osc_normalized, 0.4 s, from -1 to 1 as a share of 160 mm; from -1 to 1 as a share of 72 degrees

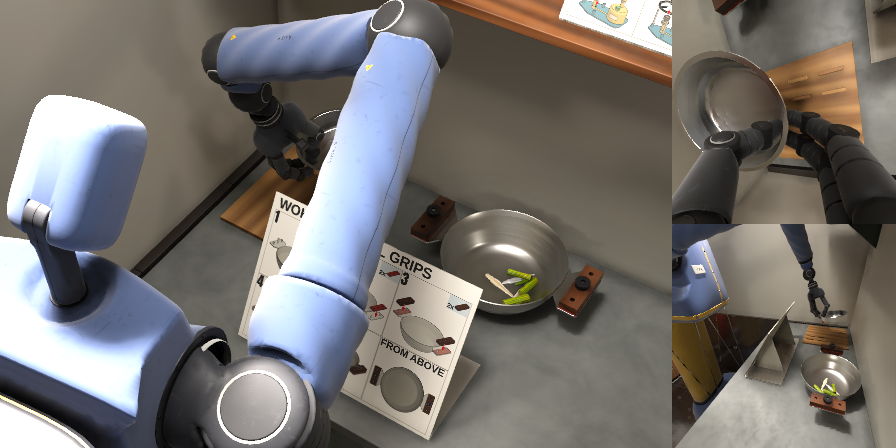R 825 114 172, 38 -19 -91, -81 41 -42, 0, tips 0 -12 176, 15 9 177, -15 7 178. Base. Camera -450 -597 1549, 61 31 -73, 44 -90 -1

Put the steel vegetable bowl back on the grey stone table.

[-0.069, 0.257, -0.051, 0.005, -0.004, 0.093, 1.00, 0.000, 0.000, 0.000, 0.000, 0.000, 0.000, 0.000, 0.000, 0.000, 0.000, 0.000, 0.000]
